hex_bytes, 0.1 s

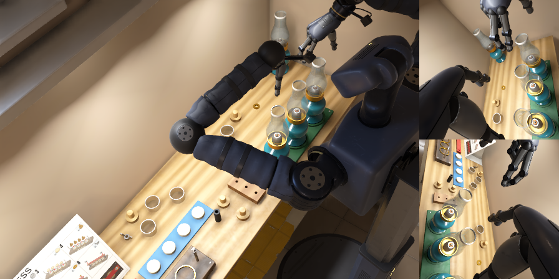R 253 1014 1100, -4 100 4, -93 -2 -37, 96, tips 15 -13 123, 24 104 125, 7 106 125, -10 41 63, -21 39 59. L 107 988 970, 1 100 0, -14 0 -99, 96, tips 15 12 123, 24 -104 125, 6 -106 125, -10 -41 66, -21 -40 59. Base. Camera 1479, -9 79 60, 99 11 0

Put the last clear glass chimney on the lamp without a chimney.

89978778580080080000B800800800800800800800800800800800819800800800800800800800800800000800800800800800800800800800800800800800800800800800800
